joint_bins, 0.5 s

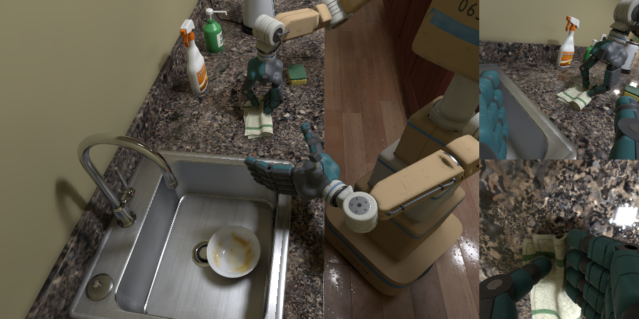R joints 7 41 102 -142 101 49, 440 -456 906, 8 -6 -100, -77 64 -10, 20, tips 0 -24 180, 43 22 183, 14 22 183, -14 22 183, -43 22 183. L joints 45 -5 33 89 -74 -1, 591 -169 991, 0 -99 -11, -97 -2 23, 156, tips 0 97 180, 43 -93 183, 14 -93 183, -14 -93 183, -43 -93 183. Torso joints 630. Camera 974 258 1650, -32 -56 -77, -81 58 -8

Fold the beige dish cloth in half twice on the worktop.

128 126 125 126 126 126 33 128 128 128 128 127 128 128 128 128 128 128 128 128 128 128 129 128 127 128 128 128 255 128 128 128 128 128 128 128 128 128 128 128 128 128 128 128 128
